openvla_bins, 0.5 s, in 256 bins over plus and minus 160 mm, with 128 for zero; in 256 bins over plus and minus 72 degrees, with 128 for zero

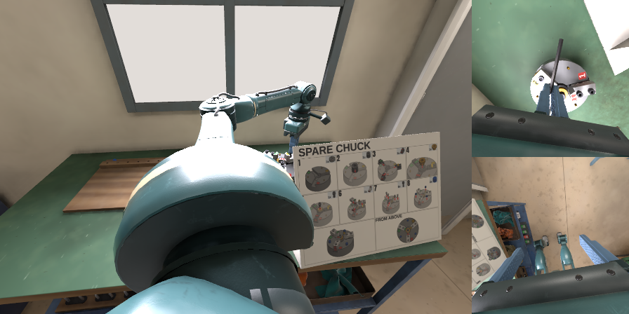R 451 175 19, 0 83 56, 18 55 -82, 110. L 215 -29 709, 1 83 55, -60 45 -66, 5. Base. Head 80 34. Camera 489, 0 -83 -56

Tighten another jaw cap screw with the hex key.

128 128 128 128 128 128 255 127 128 128 129 150 143 0 128 128 128 128 128
